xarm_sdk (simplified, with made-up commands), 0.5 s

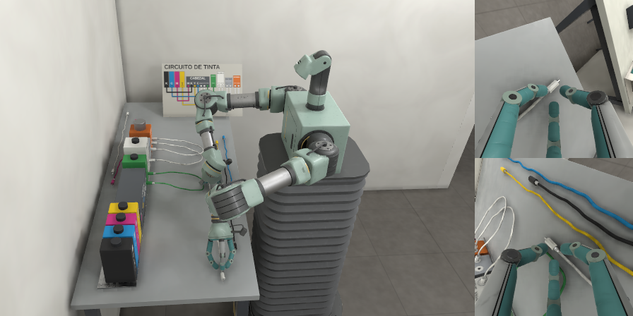R 393 -185 37, 3 -65 -76, -4 76 -65, 24, tips 0 -20 147, 18 11 146, -17 10 146. L 376 322 39, -2 64 -77, -3 77 64, 24, tips 0 20 147, 18 -10 146, -18 -10 147. Base. Camera 475 1329 1181, -11 -82 -56, -99 10 4
right.set_servo_cartesian([393.2, -185.5, 37.1, -139.8, -0.3, -176.9])
right.set_gripper_position(145)
right.move_thumb(0.0, -19.7, 147.1)
right.move_index(17.6, 10.6, 146.4)
right.move_middle(-17.4, 10.3, 146.3)
left.set_servo_cartesian([376.5, 322.0, 38.7, 140.1, -0.1, -178.0])
left.set_gripper_position(143)
left.move_thumb(0.0, 19.5, 146.6)
left.move_index(17.5, -10.0, 146.4)
left.move_middle(-17.7, -10.0, 146.6)
base.move(0.0, 0.0, 0.0)

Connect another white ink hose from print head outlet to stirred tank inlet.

right.set_servo_cartesian([397.1, -194.7, 16.9, -139.8, -0.3, -176.8])
right.set_gripper_position(147)
right.move_index(17.3, 10.8, 146.0)
right.move_middle(-18.0, 10.6, 146.6)
left.set_servo_cartesian([375.3, 325.4, 18.3, 140.1, 0.0, -178.0])
left.set_gripper_position(144)
left.move_thumb(0.0, 19.6, 146.2)
left.move_index(17.4, -10.1, 146.2)
left.move_middle(-17.6, -9.9, 146.6)
base.move(0.1, 0.0, 0.0)
